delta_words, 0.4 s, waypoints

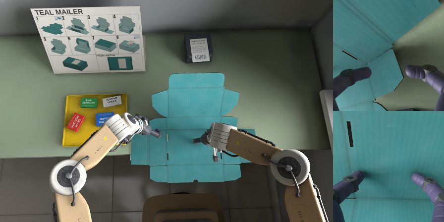R 170 1092 205, -1 100 8, -100 -1 -4, 72, tips 0 -45 146, 0 44 147. L -63 1075 268, 34 91 22, -74 12 67, 46, tips 0 32 130, 0 -31 130. Base. Camera 1930, 0 96 30, 100 0 0

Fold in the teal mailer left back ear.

R right 2 down 9 near 2 tipright 1 open 4t500500501i500505502 L right 28 down 12 near 12 cw 1 tipleft 6 open 1t500500500i500500500 B500500500
